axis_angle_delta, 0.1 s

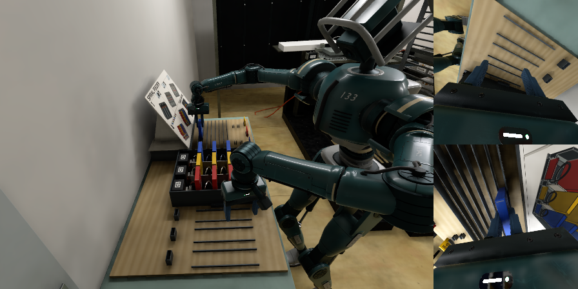R 510 -497 89, 0 0 -100, 97 -22 0, 16. L 497 186 148, 3 -6 -100, 100 4 3, 72. Base. Camera 640 605 678, -16 -82 -55, -97 22 -5

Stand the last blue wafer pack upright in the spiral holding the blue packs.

right position: 0.0 0.0 0.6; gripper: 1.2
left position: 0.0 0.0 0.0; rotation: -0.34 -0.19 -0.92 0.1; gripper: 7.2
base: 0.0 0.0 0.0
